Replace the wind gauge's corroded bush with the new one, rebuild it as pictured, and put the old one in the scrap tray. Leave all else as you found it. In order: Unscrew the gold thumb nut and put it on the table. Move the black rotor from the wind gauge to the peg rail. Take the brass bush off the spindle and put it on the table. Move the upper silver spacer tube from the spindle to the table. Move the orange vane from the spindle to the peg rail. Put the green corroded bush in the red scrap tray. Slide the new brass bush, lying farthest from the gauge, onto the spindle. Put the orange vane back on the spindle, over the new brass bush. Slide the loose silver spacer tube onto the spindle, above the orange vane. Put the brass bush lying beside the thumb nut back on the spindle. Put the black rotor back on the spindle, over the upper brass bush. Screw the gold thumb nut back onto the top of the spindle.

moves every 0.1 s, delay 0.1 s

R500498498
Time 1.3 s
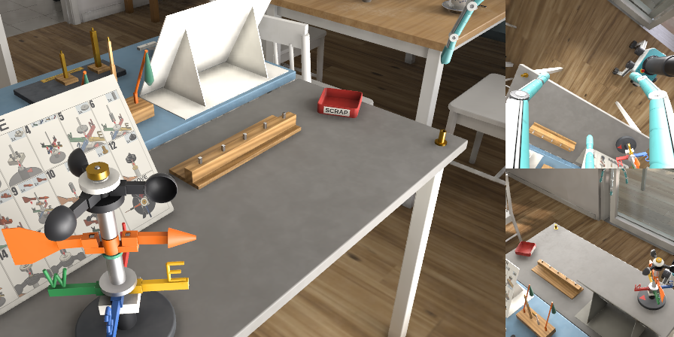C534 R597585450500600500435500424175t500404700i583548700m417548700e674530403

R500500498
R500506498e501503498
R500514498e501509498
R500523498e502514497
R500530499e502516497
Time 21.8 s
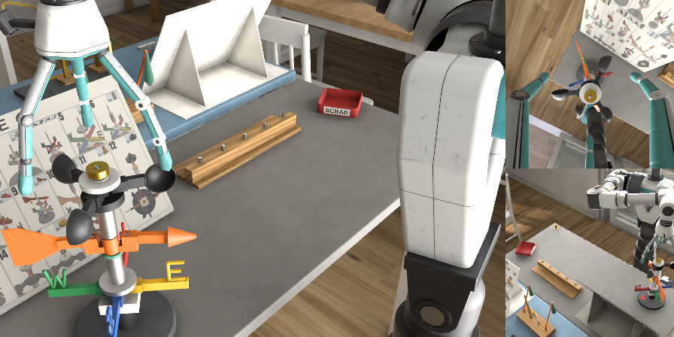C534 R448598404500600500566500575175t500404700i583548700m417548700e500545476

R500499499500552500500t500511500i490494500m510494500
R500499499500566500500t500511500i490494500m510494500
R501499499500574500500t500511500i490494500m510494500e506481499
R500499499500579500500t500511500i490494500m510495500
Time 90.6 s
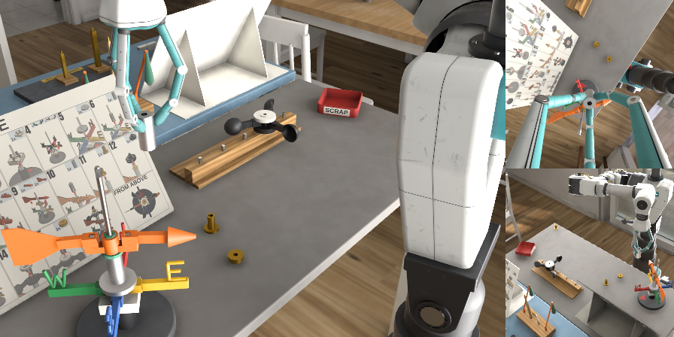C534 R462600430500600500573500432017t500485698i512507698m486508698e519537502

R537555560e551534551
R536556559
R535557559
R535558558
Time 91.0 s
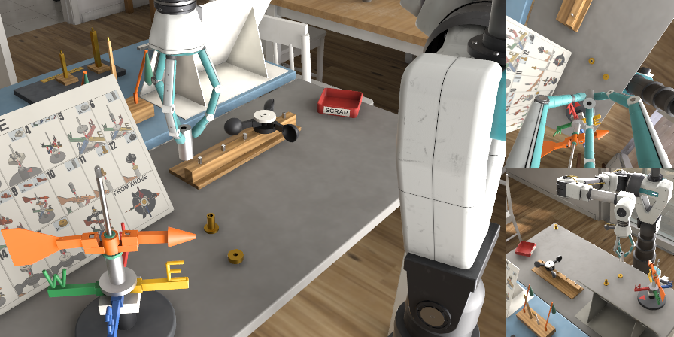C534 R473617450500600500573500432017t500485698i512507698m485507698e534548518

R535560556
R534561556e560538529
R533563554e558537523
R532565552e556535518
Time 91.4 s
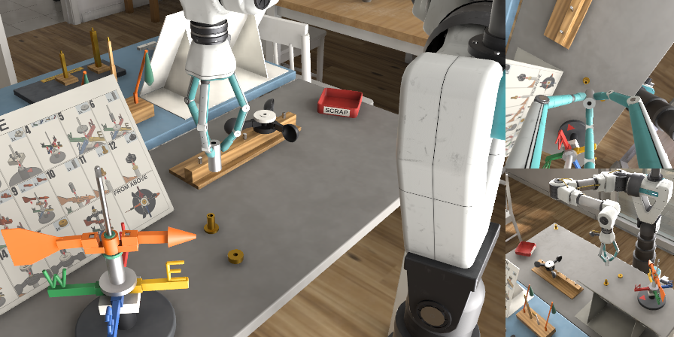C534 R483635468500600499573499432017t500485698i512507698m485507698e551560529

R529567546i485493494m517492493
R525567540
R518559527
R511548515
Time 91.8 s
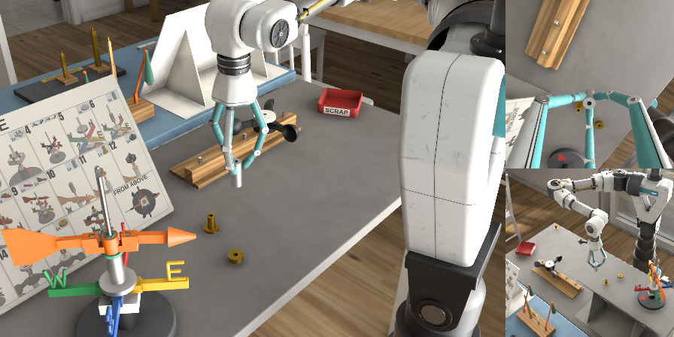C534 R492656483500600499573499432017t500485698i512507698m486508698e566571534

R505534506
R502522501
R501512500
hold
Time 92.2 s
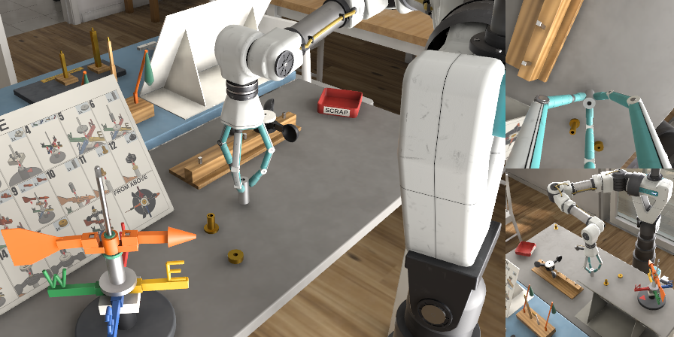C534 R494669487500600500573499432017t500485698i512507698m486508698e570577535

R500501499
hold
hold
Rt500504499i493497498m509496497
Rt500499500i500500501m500500501
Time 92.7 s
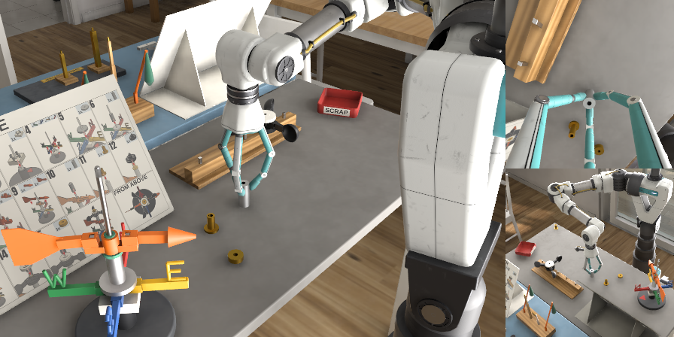C534 R494670488500600500573500432017t500485698i512507698m486508698e570578535

Ri501500500m499500500
Rt500498500i501501500m499501500
Rt500498500i501501499m499501499
Rt500497500i502501500m498501500
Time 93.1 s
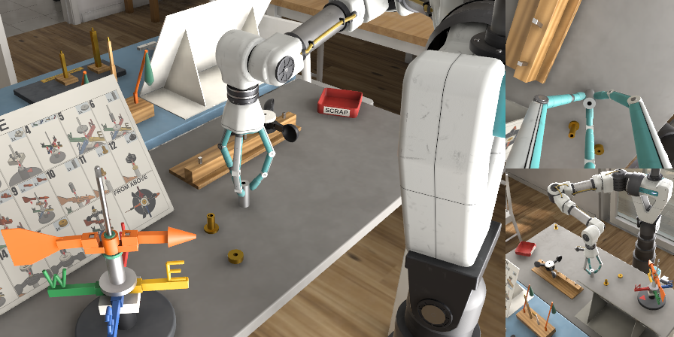C534 R494670488500600500573500432021t500483698i514508699m484509699e570578535

Rt500493500i507504500m494503500
Rt500493501i507504501m495503501
Rm496503501
Rt500498501
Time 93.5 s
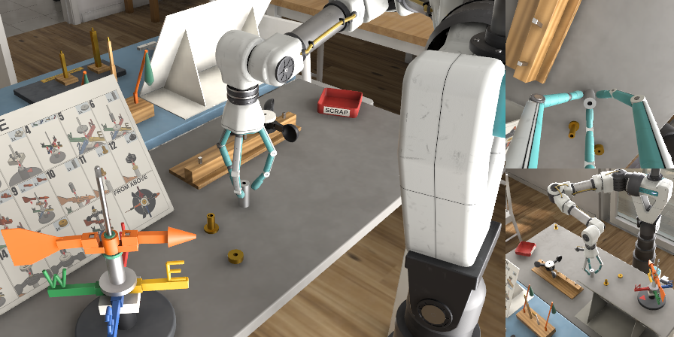C534 R494670488500600500573500432031t500478699i519511699m480511699e570578535

Rt500499500i501501500
Rt500499500
hold
Rm499500500
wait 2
R500486499
R500471498t500499500i501501500m499501500
R498448495500503500500e503474502
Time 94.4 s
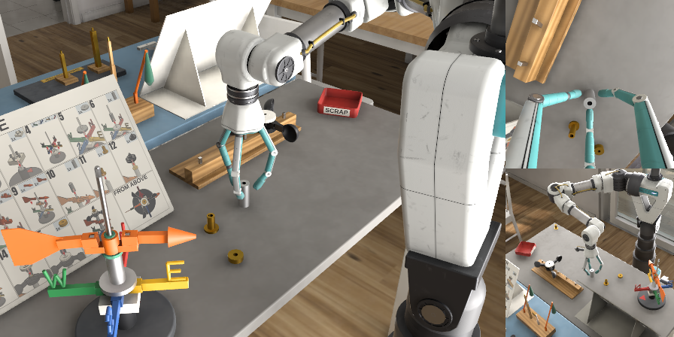C534 R494670488500600500573500432039t500474699i522513699m477513699e570578535

R496432490500507500500t500498500i502501500m499501500e499466501
R491421483500511500500e489461498
R487418474500513500500t500498500i502501500m498501500e480460495
R481419464500514499500e468458491
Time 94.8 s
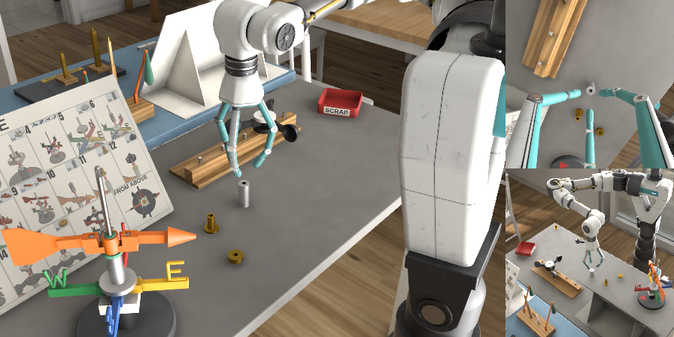C534 R493653486499600500569500428043t500472699i524514699m476514699e570569535

R477422456500515499500t500498500i502501500m498501500e459457486
R473426450500516499500
R471431444500516499500t500498500i502501500m498501500
R468437440500517500500
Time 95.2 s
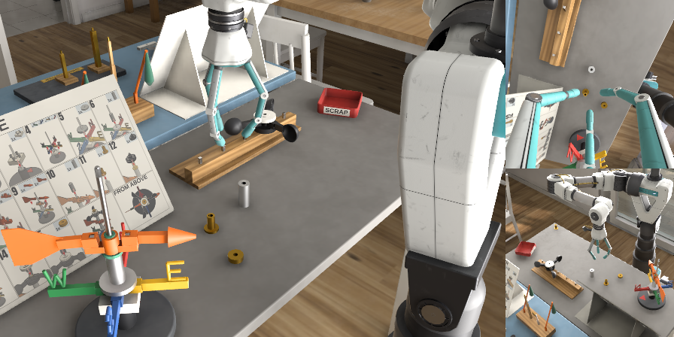C534 R487629474500600500557500418047t500470700i526515699m474515700e558556531

R466441436500517500500t500498500m498501500e445457464
R465446433500517500500e445457458
R463449430500517500500i501500500e446459453
R462454428499517500500e447464448
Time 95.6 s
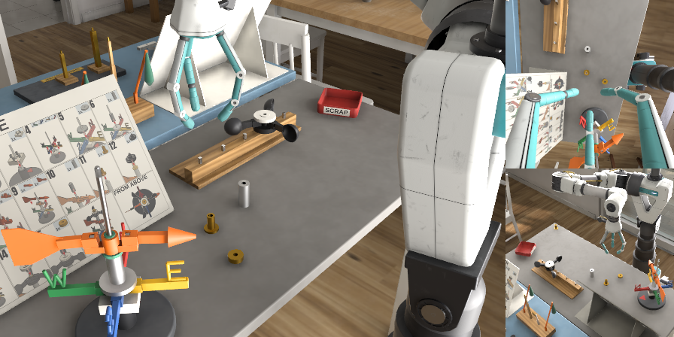C534 R478612459500600500544500410051t500468700i527516699m472516700e541543521

R461458426499517500500e449468444
R460463425499517500500e451471439
R459468424500516500500e453474434
R458475423500515501500e455480431
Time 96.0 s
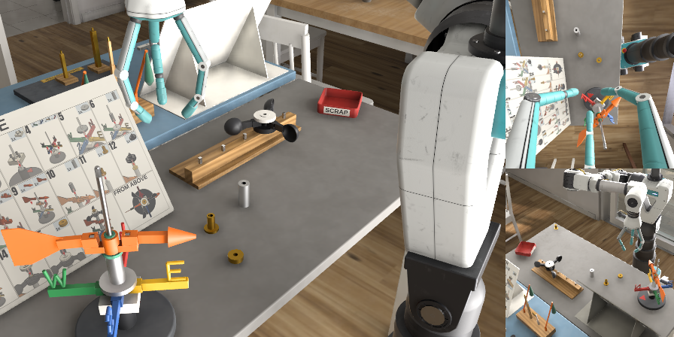C534 R466598437500600500527500404052t500467700i528516699m472516700e524532503

R459483425500514501500e459487431
R465494435500511501500e466495440
R473505448500509501500e474502454
R483512466e484504472
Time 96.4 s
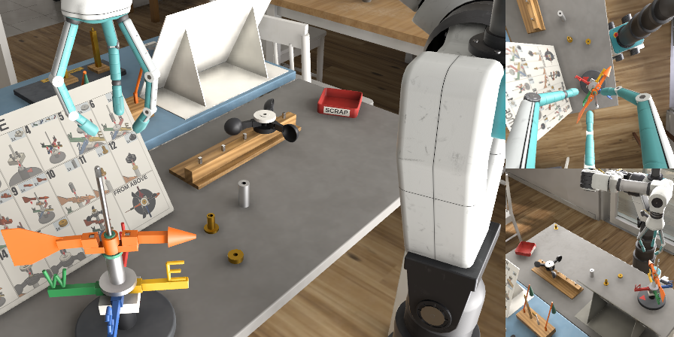C534 R453591412501600501510500400052t500467700i528516699m472516700e511526481

R491514481499504501500e489507486
R496512491e495506496
R499510496
R500506498
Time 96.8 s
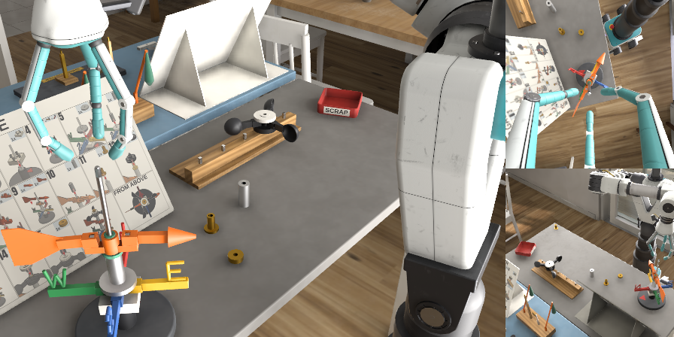C534 R448594403500600500504500400052t500467700i528516699m472516700e507527474

hold
hold
hold
R501513499500499500500
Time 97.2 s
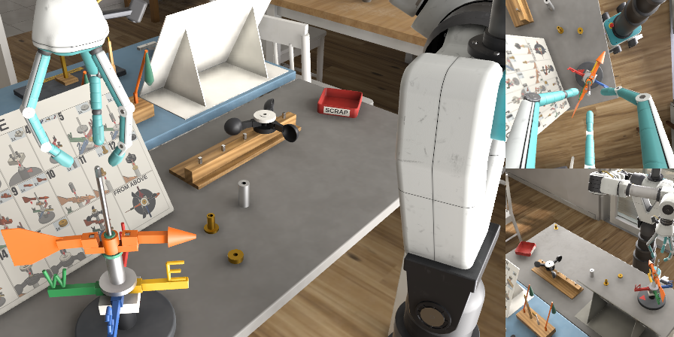C534 R448596403500600500504500400052t500467700i528516699m472516700e506528474

R501527499500498500500
R501546499500497500500
R500557499500495500500e490528507
R501566498e489531506
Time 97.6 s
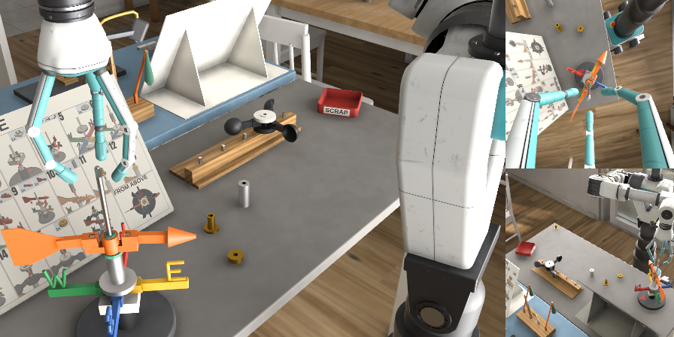C534 R448605403500600500506500400052t500467700i528516699m472516700e505531475

R501568498e489531504
R502564498500498500500
R501556498
R501542498
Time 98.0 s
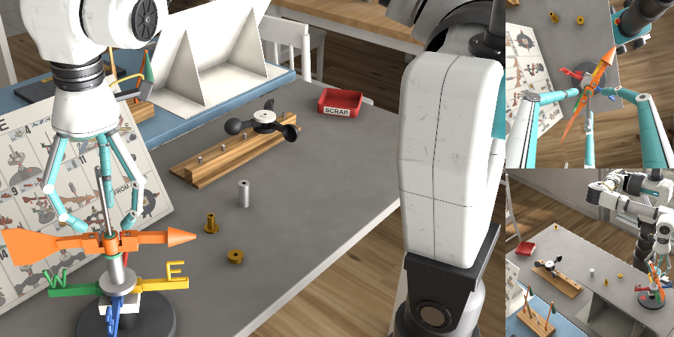C534 R448625403500600500509500400052t500467700i528516699m472516700e502540477

R501529498
R501516499
hold
hold
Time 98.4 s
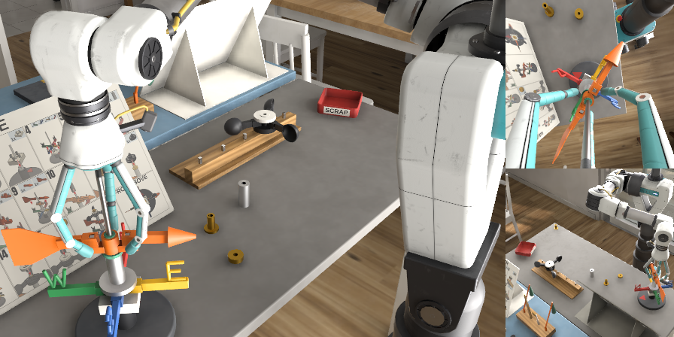C534 R448634403500600500510499400052t500467700i528516699m472516700e500547477

Rt500503500i498499500m503499500
Rt500508500i493496500m507496500
Rt500512500i490494500m511494500
Rt500512500i490494500m510494500
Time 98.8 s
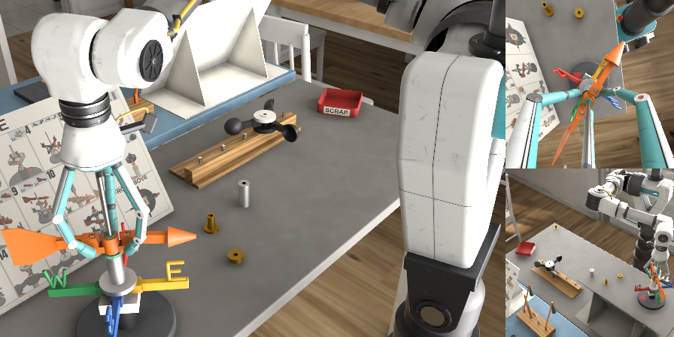C534 R448635403500600499510499400041t500473700i524513699m477514700e500547478

Rt500512500i490494500m510494500
Rt500501499i499499499m501499499
Rt500504497i495496497m506496497
Rt500510496i489493495m511492495
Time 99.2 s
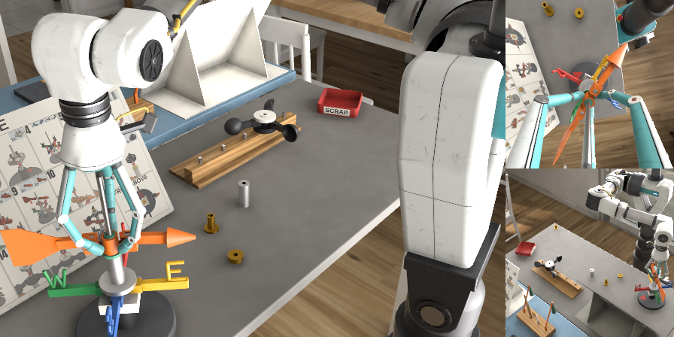C534 R448635403500600499510499400025t500480700i516510699m485510699e500547478

Rt500513495i485491494m514491494
Rt500512496i489493496
Rt500514496i489492496m512490495
hold
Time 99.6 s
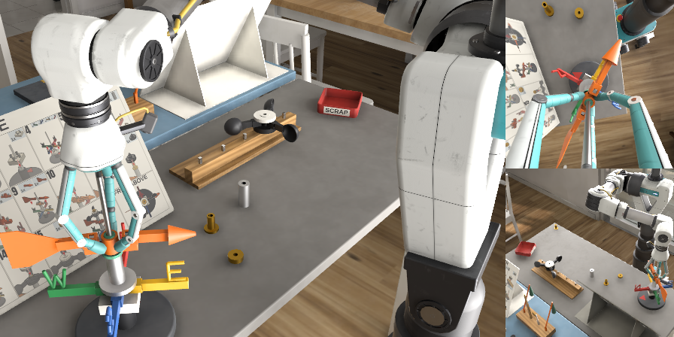C534 R448635403500600499510499400018t500482698i511508697m489509697e500547478

hold
R500489498m511489495
R500477498
R500463498e505481498
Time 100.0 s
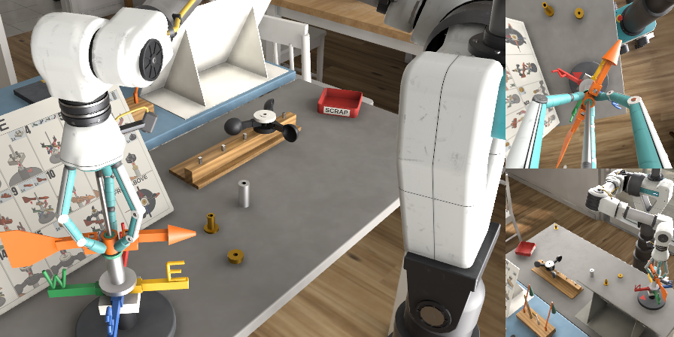C534 R448634403500600500510499400018t500482698i511508697m489509698e500547478

R500453499e507476498
R501448499e508473497
R501446498
R501445499
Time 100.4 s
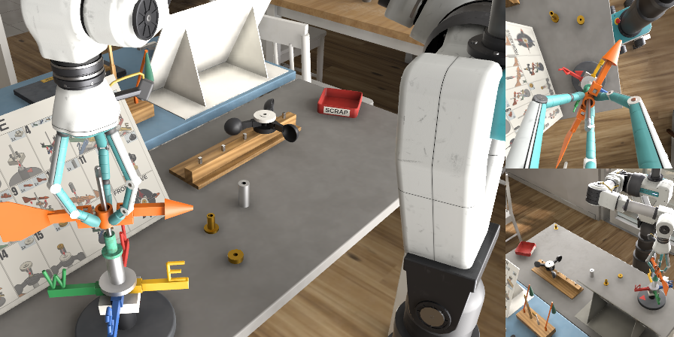C534 R448620403500600499510499400018t500482698i511508697m489509698e502540477

R500446498
R500447499
R500451499
R501460499i490492496m511488495e506481493
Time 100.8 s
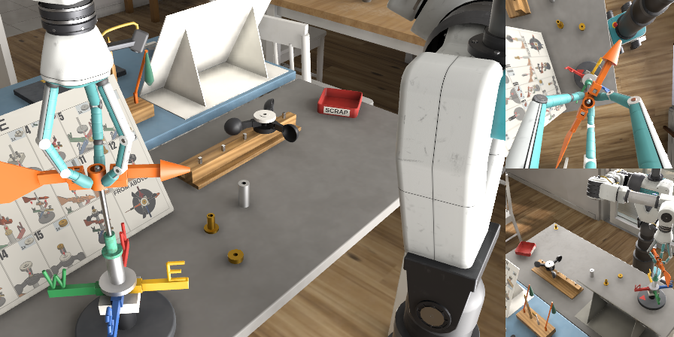C534 R448604403500600499510499400018t500482698i511508697m489509698e504533476

R501471498e504486494
R501482498
hold
hold
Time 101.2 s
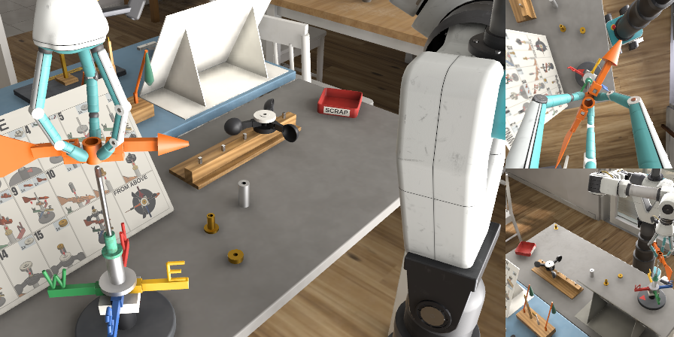C534 R448596403500600499510499400018t500482698i511508697m489509698e506528474

hold
hold
R503490507
R506482518501501500500
R511472535501502500500i490491496m510487495
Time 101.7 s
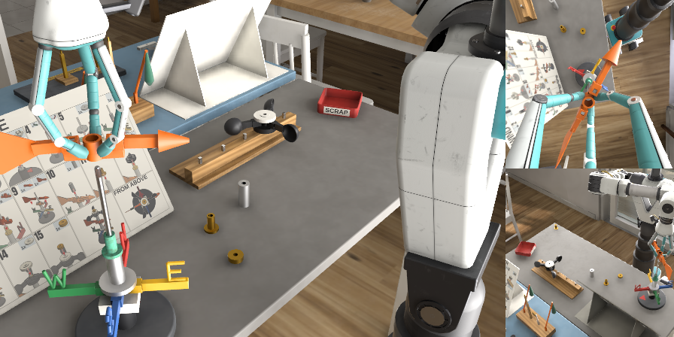C534 R448594404500600500510500400018t500482698i511508697m489509698e506528474

R515468550500503500500e527488536
R519468561500503500500
R521470567500503500500
R522473570500503500500
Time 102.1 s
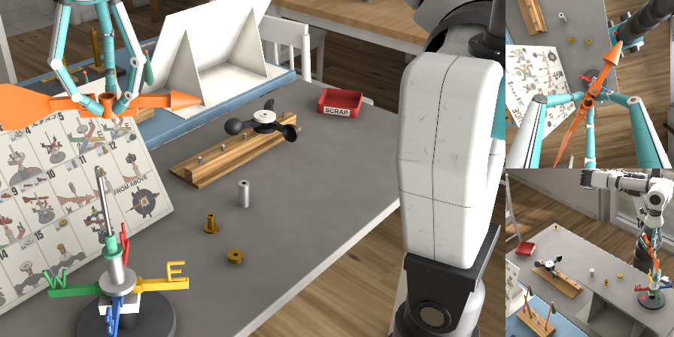C534 R452585419500600500507500400017t500482699i511507697m488508698e513525484

R522477572500504500500e540498546
R522481573501504499500i492492496m511488495
R522484574501504499500
R523489573501504499500
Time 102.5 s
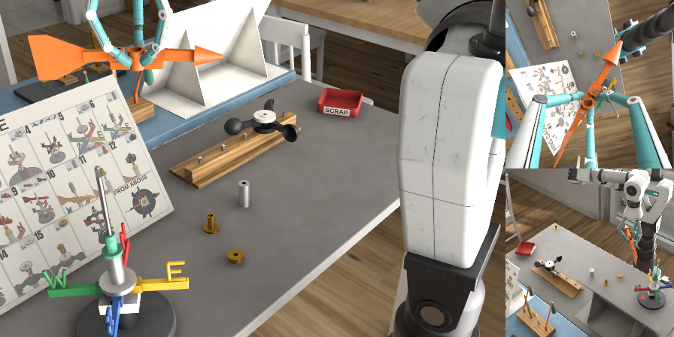C534 R458579439499600499504499400017t500482699i511507697m488508698e526524499

R523493574500504500500e543511540
R523499574501505500500e544514538
R523503574501505500500e544516536
R523510573501505499500e542519533
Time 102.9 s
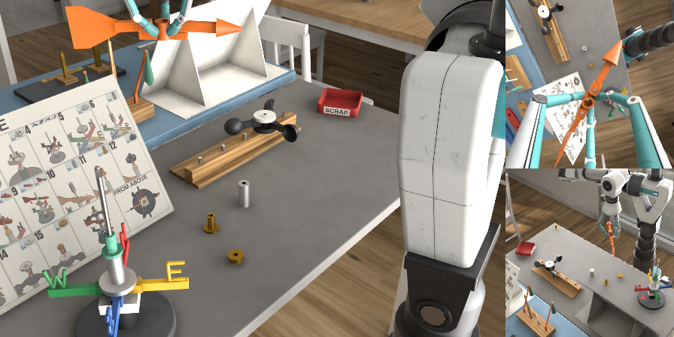C534 R465577465499600499499499400017t500482699i511507697m488508698e538527512

R522516573501504499500e541524532
R521524570500504499500e540525529
R520530568501504500500
R520538564501505500500
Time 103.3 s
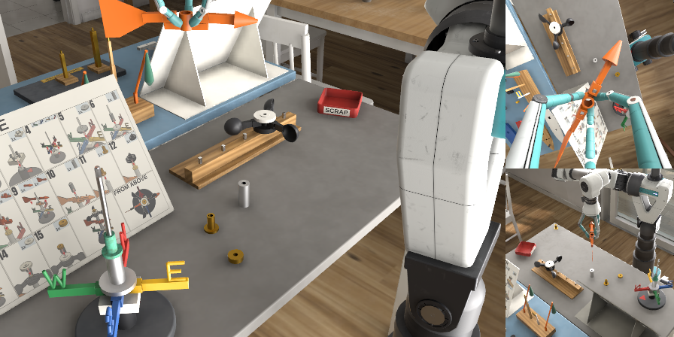C534 R471582487500600499494499400017t500482699i511507697m488508698e551533522

R519545560501505500500
R517552554501505500500
R515558548501504500500i493492497
R513563542501504500500e527535515
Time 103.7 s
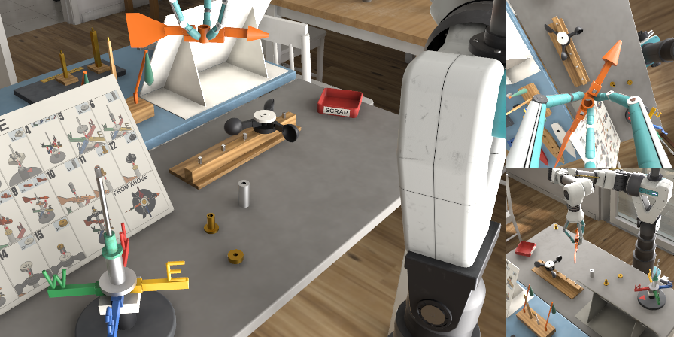C534 R477596506500600499489499401017t500482699i511507697m488508698e562542529

R512567536501504500500e524532512
R510570530501504500500e521532510
R509573525500504500500e516532508
R507575520500504500500
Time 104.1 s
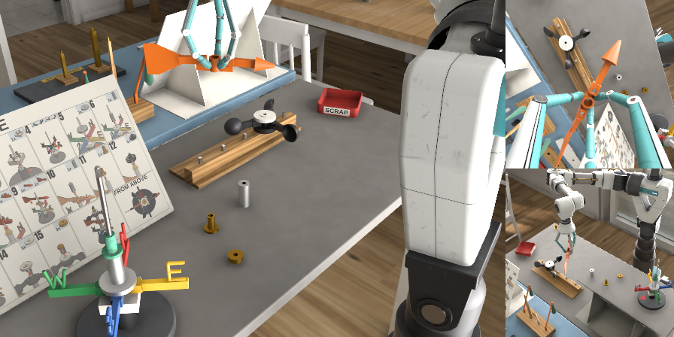C534 R480617518500600500485500401017t500482699i511507697m488508698e569552533

R506575515500504500500
R505576511501504500500
R503574507e504531503
R502567504501503500500e500526501
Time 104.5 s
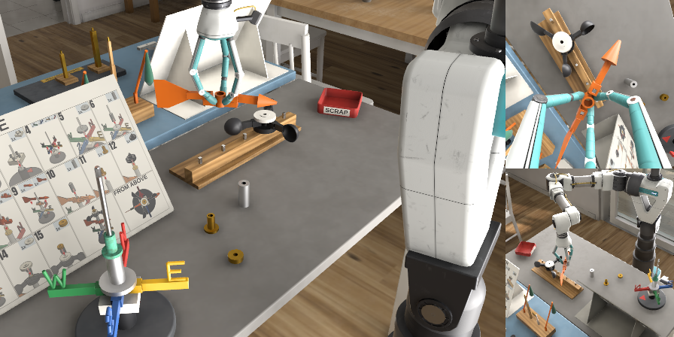C534 R481640523501600499480500402017t500482699i511507697m488508698e572562535

R502556502
R501541500
R501530499
R500519499
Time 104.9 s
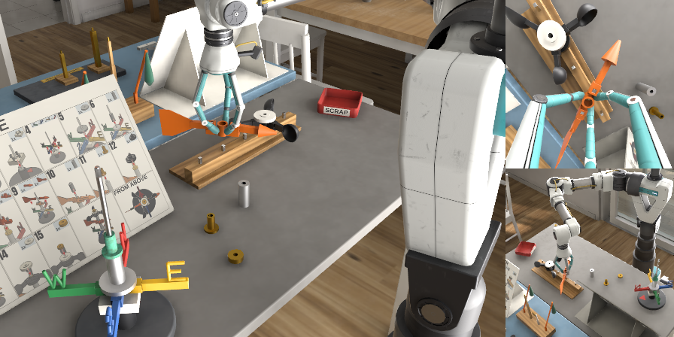C534 R482658524501600500478500402017t500482699i511507697m488508698e571570535

R500512499
R501505499500500501500
R501502499
hold
